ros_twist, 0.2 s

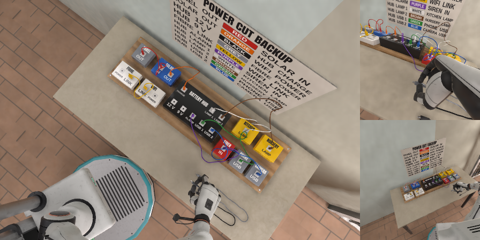R 591 -146 53, -7 38 -92, 92 38 9, 0, tips 24 52 154, 27 78 156, 9 63 92, -14 60 82, -30 59 74. Base. Camera 592 -3 1277, 7 13 -99, 86 -51 0

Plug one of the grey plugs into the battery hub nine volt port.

twist: {linear: {x: 0.010, y: 0.029, z: 0.041}, angular: {x: -0.08, y: -0.18, z: 0.10}}
gripper: {position: 0.001}
thumb: {thumb_x: 0.000, thumb_y: 0.000, thumb_z: 0.000}
index: {index_x: 0.000, index_y: 0.000, index_z: 0.000}
middle: {middle_x: 0.000, middle_y: 0.000, middle_z: 0.000}
ring: {ring_x: 0.000, ring_y: 0.000, ring_z: 0.000}
little: {little_x: 0.000, little_y: 0.000, little_z: 0.000}
cmd_vel: {linear: {x: 0.000, y: 0.000}, angular: {z: 0.00}}
